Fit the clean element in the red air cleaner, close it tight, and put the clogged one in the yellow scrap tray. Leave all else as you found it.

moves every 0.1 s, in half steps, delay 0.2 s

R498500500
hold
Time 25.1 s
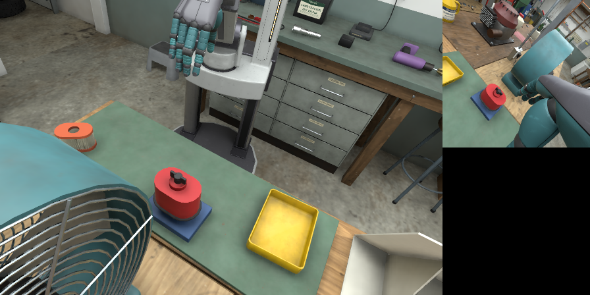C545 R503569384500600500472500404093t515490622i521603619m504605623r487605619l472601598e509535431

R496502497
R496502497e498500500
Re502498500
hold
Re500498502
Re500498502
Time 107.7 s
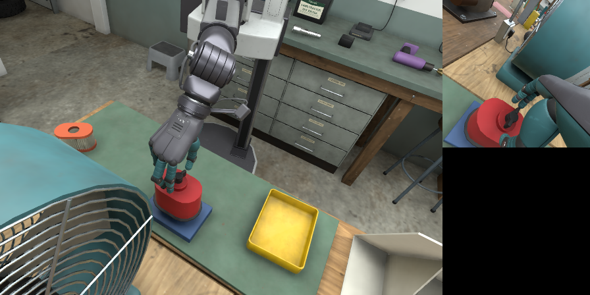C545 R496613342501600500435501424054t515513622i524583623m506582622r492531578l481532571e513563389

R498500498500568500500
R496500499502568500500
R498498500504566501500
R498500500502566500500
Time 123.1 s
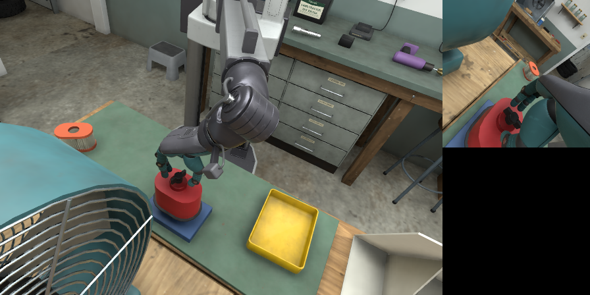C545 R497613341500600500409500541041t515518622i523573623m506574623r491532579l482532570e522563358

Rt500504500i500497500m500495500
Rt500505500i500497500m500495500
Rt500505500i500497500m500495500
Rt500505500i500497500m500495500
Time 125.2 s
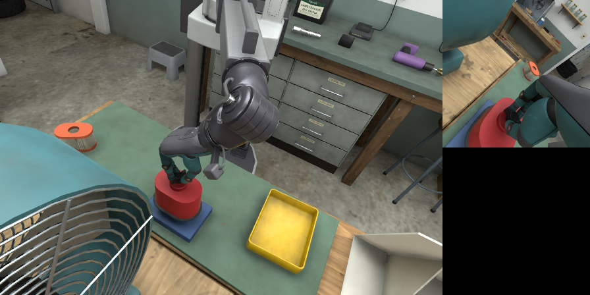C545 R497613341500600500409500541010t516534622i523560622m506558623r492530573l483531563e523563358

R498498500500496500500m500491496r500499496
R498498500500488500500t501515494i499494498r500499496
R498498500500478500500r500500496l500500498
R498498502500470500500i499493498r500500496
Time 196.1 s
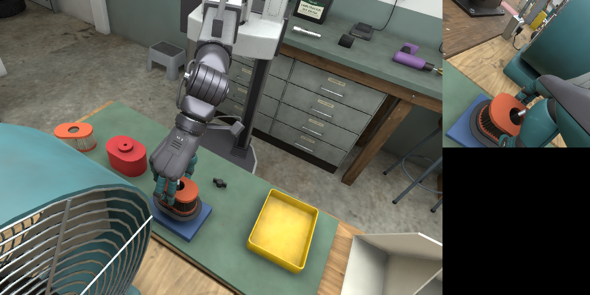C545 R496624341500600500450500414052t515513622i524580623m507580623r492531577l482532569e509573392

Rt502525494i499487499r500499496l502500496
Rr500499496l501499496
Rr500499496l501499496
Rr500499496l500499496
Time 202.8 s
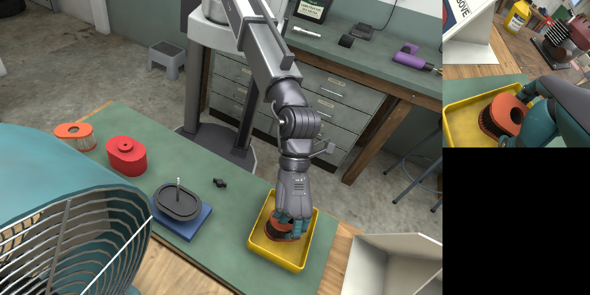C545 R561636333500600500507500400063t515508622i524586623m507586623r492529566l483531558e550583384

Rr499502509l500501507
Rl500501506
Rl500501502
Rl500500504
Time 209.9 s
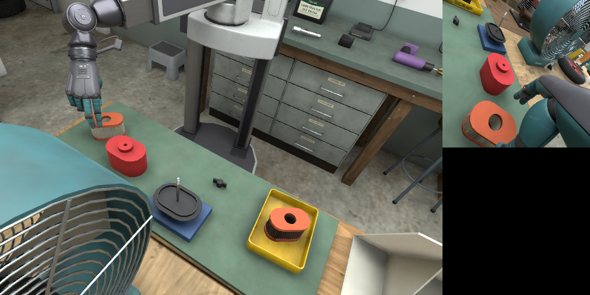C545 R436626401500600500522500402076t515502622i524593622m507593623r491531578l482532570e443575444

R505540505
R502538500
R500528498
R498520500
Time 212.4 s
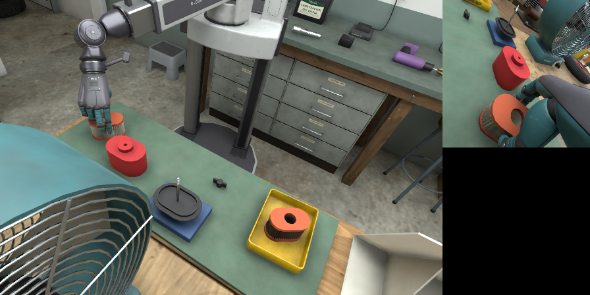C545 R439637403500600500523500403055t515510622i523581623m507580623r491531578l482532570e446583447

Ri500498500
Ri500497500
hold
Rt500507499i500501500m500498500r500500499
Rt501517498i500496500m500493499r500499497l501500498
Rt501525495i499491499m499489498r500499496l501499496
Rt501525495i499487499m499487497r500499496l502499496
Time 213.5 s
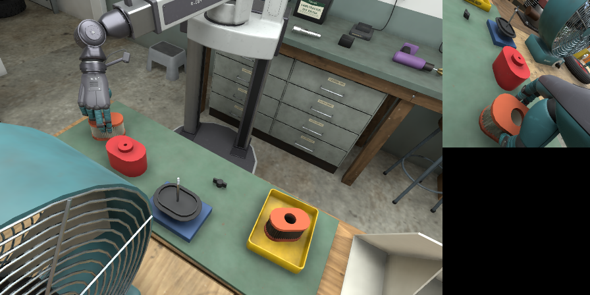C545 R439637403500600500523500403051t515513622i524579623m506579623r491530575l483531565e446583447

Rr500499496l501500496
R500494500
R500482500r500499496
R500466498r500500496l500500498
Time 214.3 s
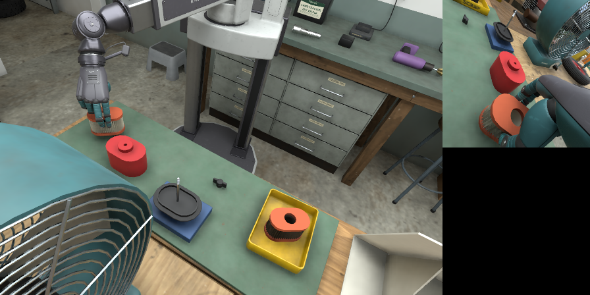C545 R439629403500600500523500403050t516513622i524579623m506579623r492528566l484531557e446575447

R500426498
R503424496
R507426491500502498500
R513430482500506498500
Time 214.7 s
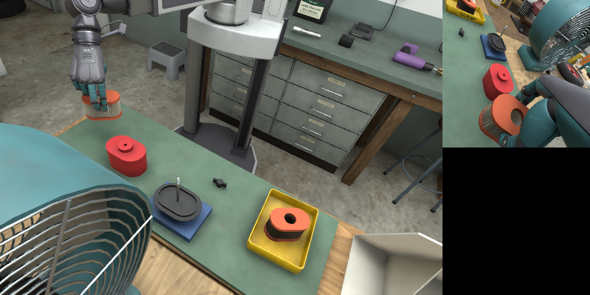C545 R439613403500600500523500403050t515513622i524579623m506579623r492528565l484531556e446562447

R522434473500508500500
R532444464500512500500
R539458457500516500500
R544472452500518500500
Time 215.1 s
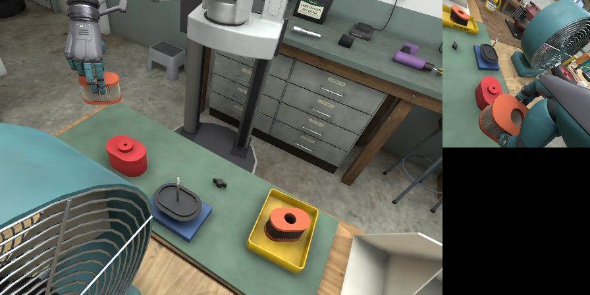C545 R443598399500600500519500402050t515513622i524579623m506579623r492528565l484531556e451551443

R547484446500518500500
R549492445500518500500
R551496445500518500500
R551496445498520500500
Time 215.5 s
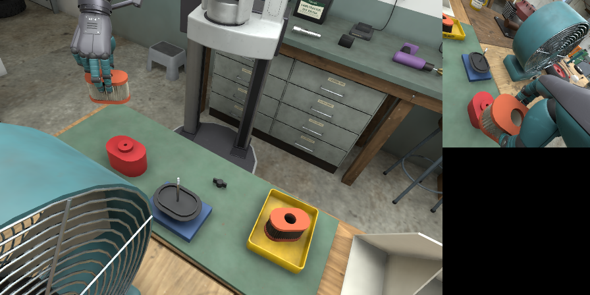C545 R452593389500600500506500400050t515513622i524579623m506579623r492528565l484531556e462547435

R549498443498520500500
R549498443500520500500
R549498443500518500500
R551498445498518500500
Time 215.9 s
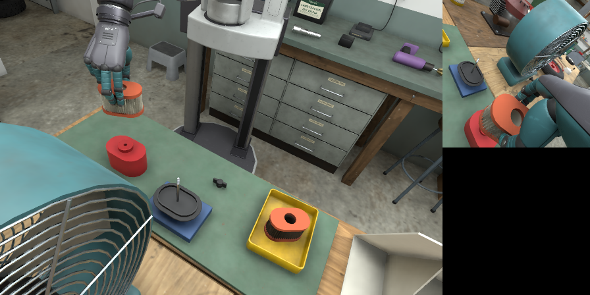C545 R463593377500600500491500400050t515513622i524579623m506579623r492528565l484531556e474547426

R551498443498520500500
R553498443500520500500
R551500443500518500500
R551502445500518500500
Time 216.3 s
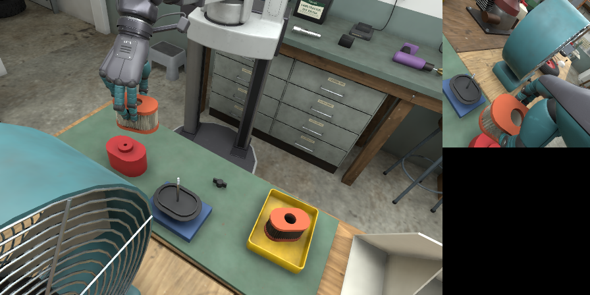C545 R474592366500600500477500403050t515513622i524579623m506579623r492528565l484531556e485546415

R549500445498520500500
R549498445498520500500
R551498445500518500500
R549506447500518500500
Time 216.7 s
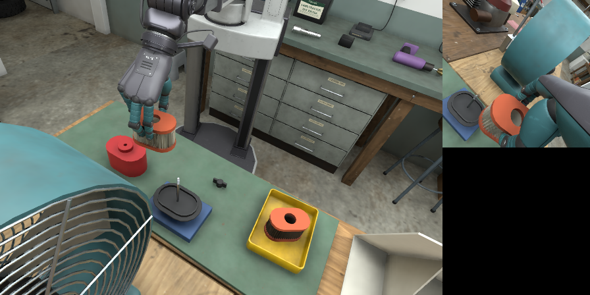C545 R485592354500600500464500407050t515513622i524579623m506579623r492528565l484531556e497546404

R544518450500518500500
R535536459500514500500
R520554475498508500500
R508570489
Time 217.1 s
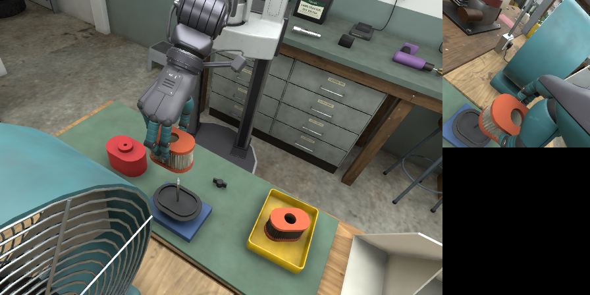C545 R495595343500600501452501412050t515513622i524579623m506579623r492528565l484531556e508549393

R500576498
R498574500500500500500
R498566500
R500554500
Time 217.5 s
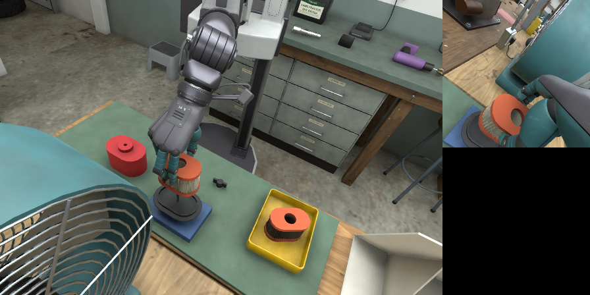C545 R497609341500600500450500414050t515513622i524579623m506579623r492528565l484531556e509562392

R500540500
R498526500
hold
hold
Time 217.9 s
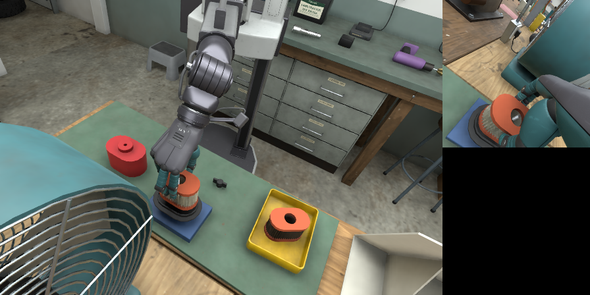C545 R497620341500600500450500414050t515513622i524579623m506579623r492528565l484531556e509570392

hold
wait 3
R496500501
hold
hold
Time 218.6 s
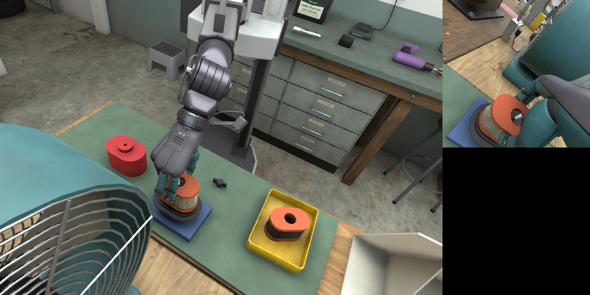C545 R497621341500600500450500414050t515513622i524579623m506579623r492528565l484531556e509570392

hold
R498502500
R498504500
R498506498
R498508498
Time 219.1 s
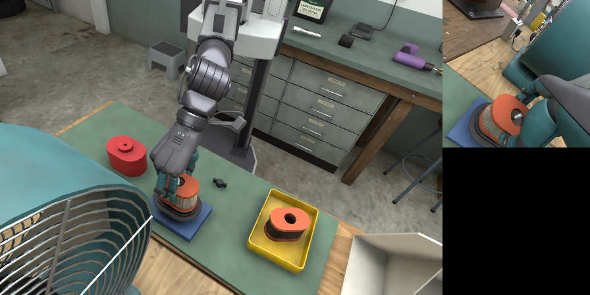C545 R497621341500600500450500414050t515513622i524579623m506579623r492528565l484531556e509570392

R500508500
R500508500
R498506500
R498508500
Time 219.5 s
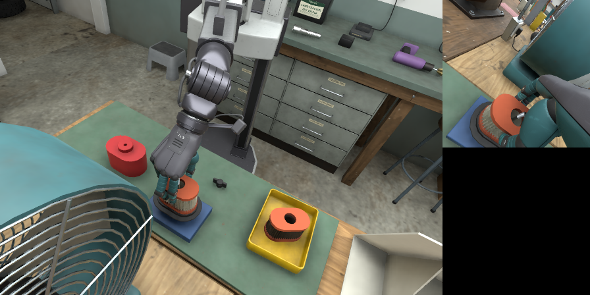C545 R497623341500600500450500414050t515513622i524579623m506579623r492528565l484531556e509572392

R498508500
R498506498
R498504498
R498504500
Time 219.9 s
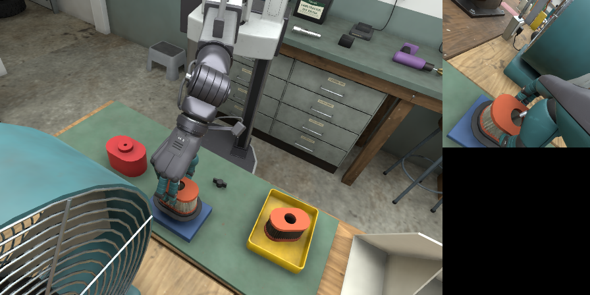C545 R497624341500600500450500414050t515513622i524579623m506579623r492528565l484531556e509573391

Rt503525494r500501498
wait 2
Rt501513498i499494500m500493499r500500499
Rt499500500i499500500m499500500r500499500
Rt500499500i500501500m500501500
hold
R498504500t500499500i501500500m500501500
Rt500499500i500501500m500501500
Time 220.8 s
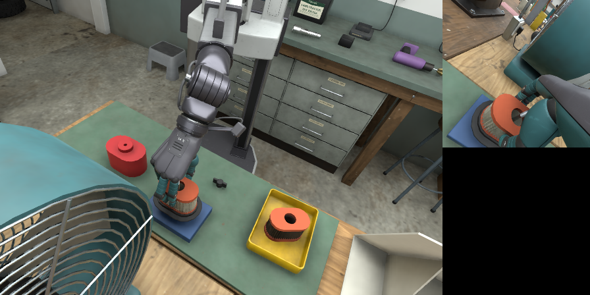C545 R497625341500600500450500414054t515512622i523581623m506581623r492528566l484530556e509573391

Rt500495500i500505500m500505500r500501500
Rt500491499i500510499m500509500r500500503l499500505
Rt500490499i500512498m500511500r499502507l500499507
Rt500491500i500512498m500512500l499501510
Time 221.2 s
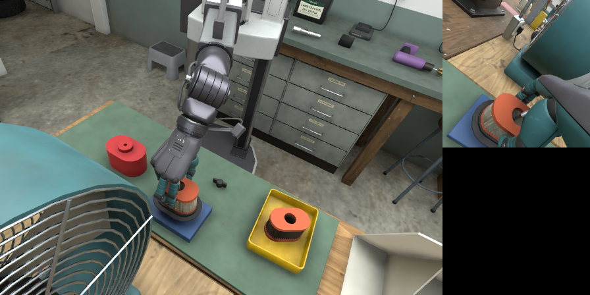C545 R497625341500600500450500414063t515507622i524586623m506585623r492528566l484530557e509574392

Rt500492500i500510498m500510500r499501505l500501506
Rt500495500i500505499r500501503l500501504
Rr500501503
Rr500501503l500501502
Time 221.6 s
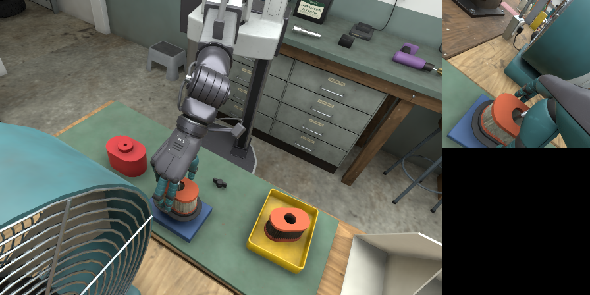C545 R497625341500600500450500414087t515497622i524599621m506598623r491530574l483531565e509574392

Rl500501503
Rr500501502
Rl500501502
Rl500501502
hold
R498494500
R498482500l500500501
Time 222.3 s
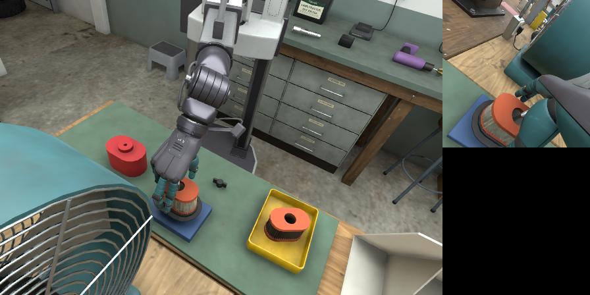C545 R497625341500600500450500414088t515496622i524599621m506599623r492532578l482532570e509574392

R496466499
R496452499
R496440501
R493430505
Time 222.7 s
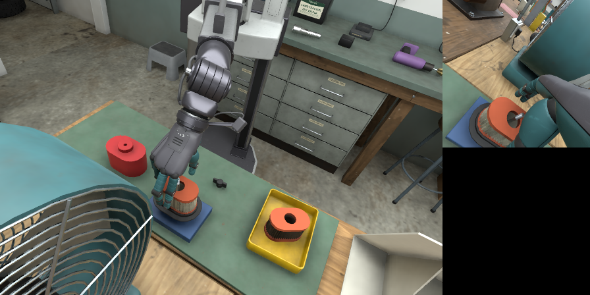C545 R497619341500600500450500414088t515496622i524599621m506599623r492532579l482532570e509568392

R484436514
R470452526
R456472538
R448492547
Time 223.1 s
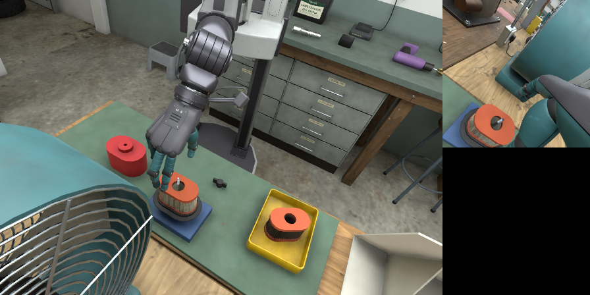C545 R495607343500600500450500414088t515496622i524599621m506599623r492532579l482532570e508559393

R444502550
R444506550
R446508550
R444508550
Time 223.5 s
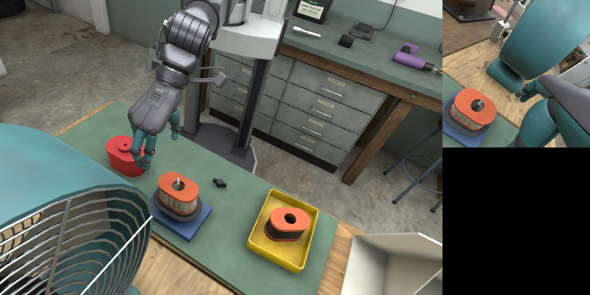C545 R483605354500600500450500414088t515496622i524599621m506599623r492532579l482532570e498557404

R444506550
R444504548
R444508546
R444514546
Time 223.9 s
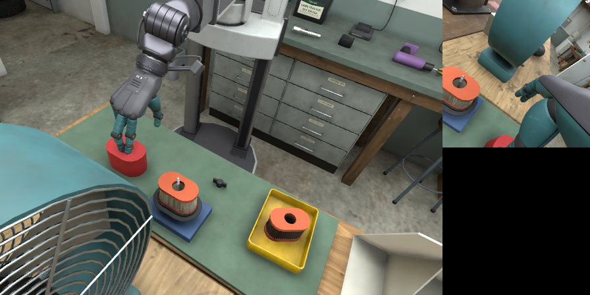C545 R471606365500600499450500414088t515496622i524599621m506599623r492532579l482532570e489558415

R449528543
R456544536
R468554525
R480558515
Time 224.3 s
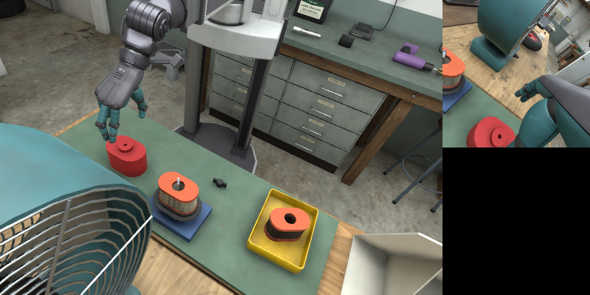C545 R461612374500600499450500414088t515496622i524599621m506599623r492532579l482532570e481563423

R491552507
R496540501
R498526500
hold
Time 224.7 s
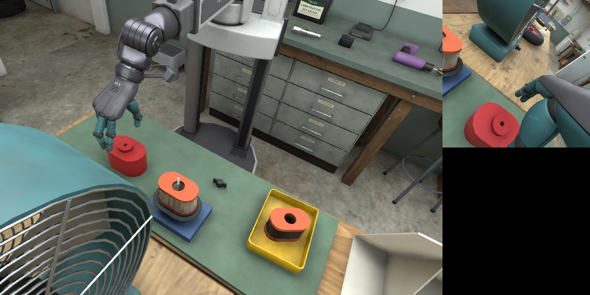C545 R459623376500600500450500414088t515496622i524599621m506599623r492532579l482532570e479571425

hold
hold
R500508500
R500518502
R500528502
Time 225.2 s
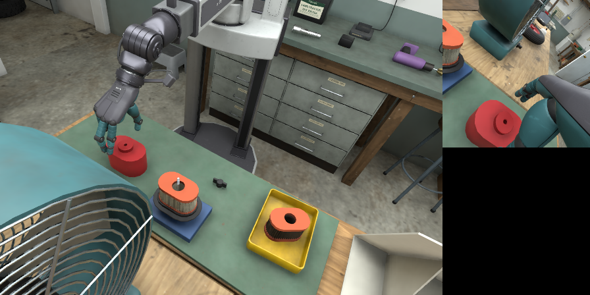C545 R458624376500600500450500414088t515496622i524599621m506599623r492532579l482532570e479573425

R498534500
R498536500
R498536500
R498530498
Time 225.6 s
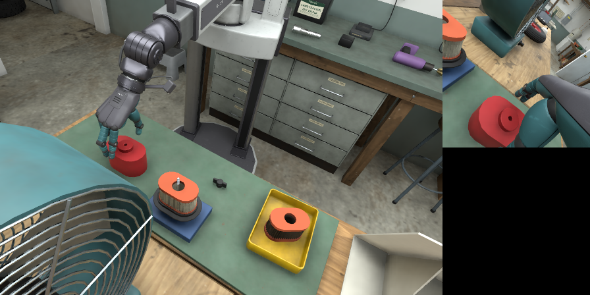C545 R459630376500600500450500414088t515496622i524599621m506599623r492532579l482532570e479578425

R498522498
hold
R498502500
hold
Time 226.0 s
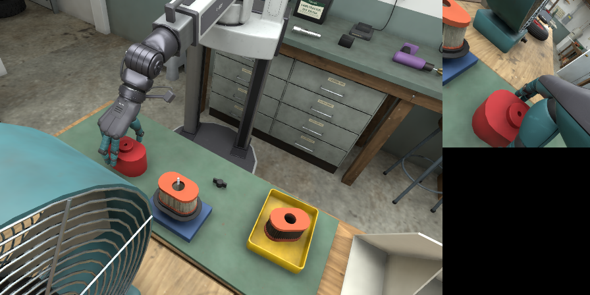C545 R459635376500600500450500414088t515496622i524599621m506599623r492532579l482532570e479582425

hold
Rt500502500i500498500m500499500
Rt500505500i500495501m500495500
Ri500497501
Rt500505500m500495500
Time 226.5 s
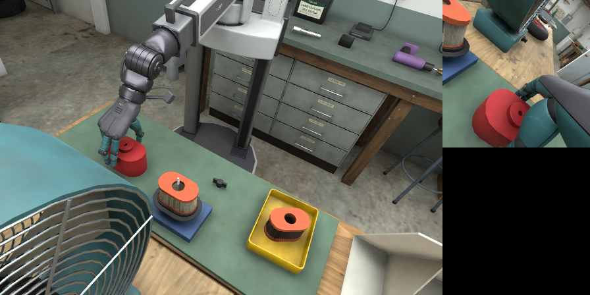C545 R458636376500600500450500414084t515498622i524596621m506598623r492532579l482532570e479582425

Rt500505500i500497501m500495500
Rm500495500
Rt500504500i500496501m500495500
Rt500503500i500495501m500495500
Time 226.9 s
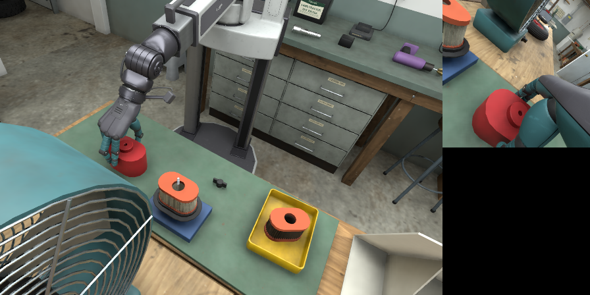C545 R458636376500600500450500414073t515504622i524593622m506591623r492532579l482532570e479582425

Rt500498500i500499500m500495500
Ri500501500m500495500
Rt500506500i500497500m500498499r500499499
Rt501519499i499491501m500494499r500499496l501500497
Rt502530497i499486501m500489498l501499496
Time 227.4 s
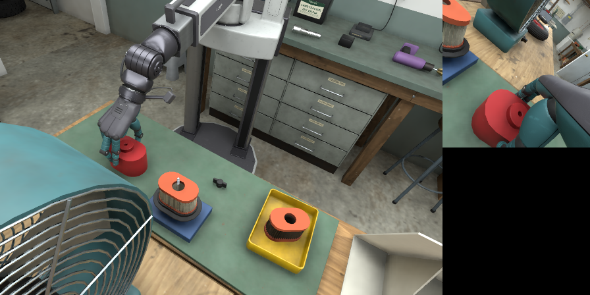C545 R458636376500600500450500414072t515502622i524592622m506586623r492532579l482532570e479582425

Rt502529496i499487501m500486498r500499496
Rt502530496i499485501m500484498r500499496l501499496
Rr500499496l501499496
Rr500499496
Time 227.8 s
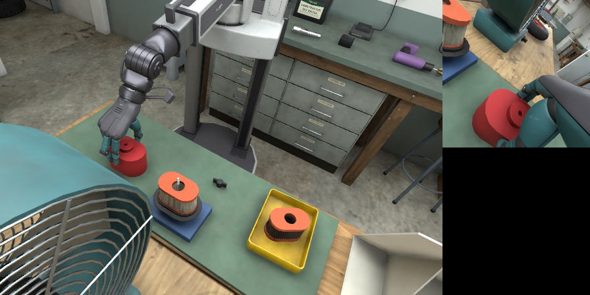C545 R458636376500600500450500414066t515506622i524589623m507587623r492530575l483531566e479582425

Rm499485498r500499496l501500496
Rr500499496l501500496
R500500500
R500490498t501530495r500499496l500500497
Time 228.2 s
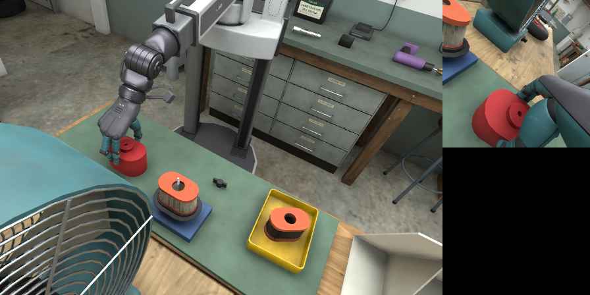C545 R458635376500600500450500414066t515505622i524588623m506586623r492529570l484531560e478582425

R500476498
R498458498i499487501r500500496
R498444500
R500432500
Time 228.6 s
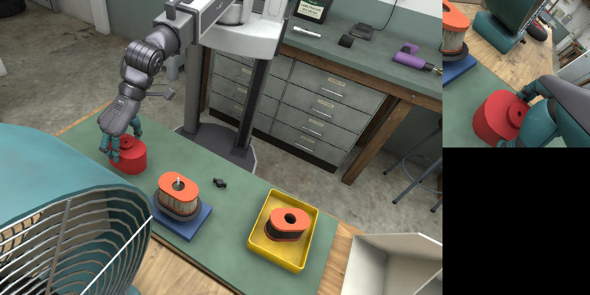C545 R459631376500600500450500414066t515505622i524588623m506586623r492528566l483531557e479578425

R500428500r500500497
R498426498
R497424495
R499424494
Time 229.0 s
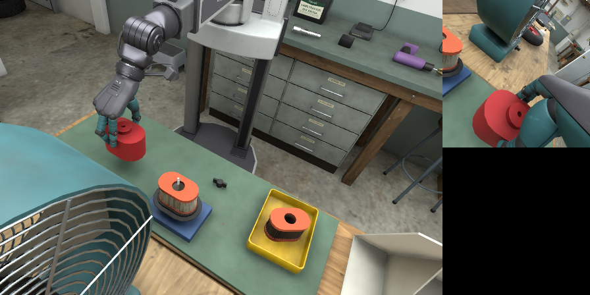C545 R459616376500600500450500414066t514505623i524588623m506586623r492528565l483531557e479566425

R505424491
R515430482
R524440473
R538454465
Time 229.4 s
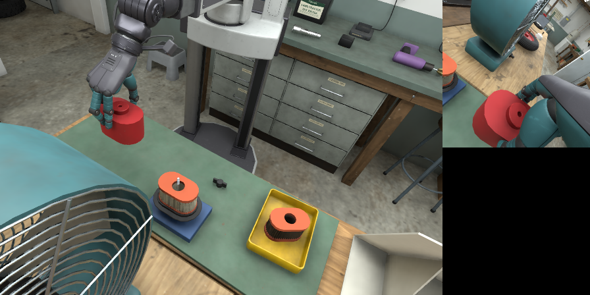C545 R460600374500600500450500414066t514505623i524588623m506586623r492528564l483531557e480553423

R547466459
R552480453
R552490451
R554496450
